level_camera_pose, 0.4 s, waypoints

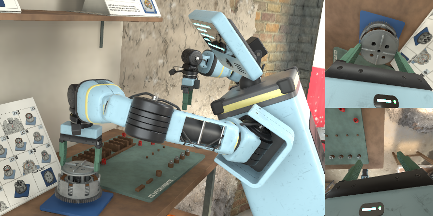R 144 411 1794, 0 100 0, 23 0 97, 100. L -203 476 1173, 0 100 0, -97 0 22, 95. Base. Camera 602, 2 24 97, 100 -9 0
R536603698500600500523500597100 L449619543500600500403500522095 B500500500

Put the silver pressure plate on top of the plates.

L449620543500600500403500522085
